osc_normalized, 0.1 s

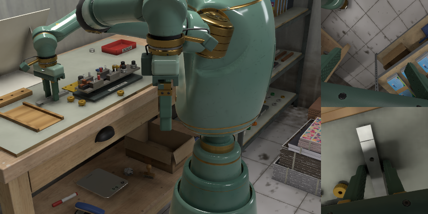R 596 -45 25, 0 1 -100, 82 -58 -1, 30. L 184 578 276, 0 0 -100, 0 100 0, 110. Base. Camera 181 1317 638, 2 -90 -43, -100 -1 -1

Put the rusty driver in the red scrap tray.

[-0.029, -0.001, 0.113, 0.000, 0.000, 0.000, 0.45, 0.000, 0.000, 0.000, 0.000, 0.000, 0.000, -1.00, 0.000, 0.000, 0.000]
